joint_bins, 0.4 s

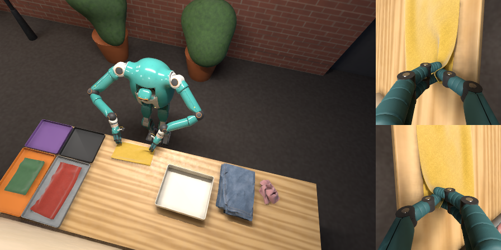R joints 41 52 -50 111 -145 53 -121, 507 -139 829, 58 34 -74, 79 0 61, 0, tips 0 -4 146, 12 0 145, -12 5 147. L joints 47 57 -60 112 -146 48 -113, 505 145 830, 58 -34 -74, -79 0 -62, 0, tips 0 5 145, 12 -2 146, -12 -5 147. Torso joints 486. Base. Camera 1102 514 2483, -48 -6 -87, -23 97 5

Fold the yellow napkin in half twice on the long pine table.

132 129 129 125 133 128 126 80 128 94 137 128 158 134 128 155 134 132 127 128 125 133 128 125 73 128 158 136 128 101 134 128 101 134 128 128 128 128
